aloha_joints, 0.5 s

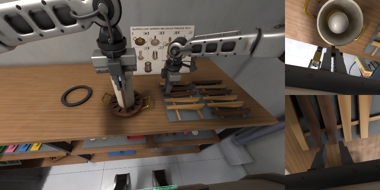R joints 103 36 -113 93 -81 74 -35, 478 -172 71, 0 0 -100, -100 2 0, 31. L joints 101 24 -84 106 -77 98 -94, 374 45 196, 0 1 -100, 4 -100 -1, 7. Torso joints 416. Base. Head -5 48. Camera 119 -7 428, 67 -6 -74, -9 -100 0
[1.762, 0.416, -1.465, 1.855, -1.347, 1.706, -1.638, 0.07, 1.791, 0.632, -1.979, 1.629, -1.408, 1.288, -0.612, 0.28, 0.416, 0.000, 0.000, 0.000, -0.088, 0.836]

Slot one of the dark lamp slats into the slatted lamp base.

[1.745, 0.417, -1.476, 1.858, -1.362, 1.694, -1.640, 0.00, 1.789, 0.630, -1.979, 1.624, -1.406, 1.289, -0.615, 0.28, 0.416, 0.000, 0.000, 0.000, -0.088, 0.835]
